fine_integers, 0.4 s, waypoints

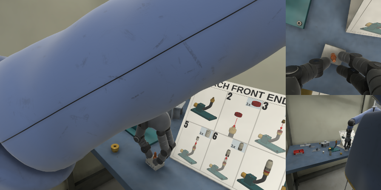R 514 -88 45, 5 -4 -100, 36 -93 6, 13, tips 0 -17 176, 15 18 178, -15 17 178. Camera 177 -515 495, 51 76 -41, 83 -55 2
51369,-8790,4498,30340,5740,683,1264,0,-1746,17642,1517,1811,17791,-1517,1725,17769

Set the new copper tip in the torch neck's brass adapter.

51351,-8760,4519,30337,5736,684,0,0,-958,17659,1517,1022,17797,-1517,1011,17787
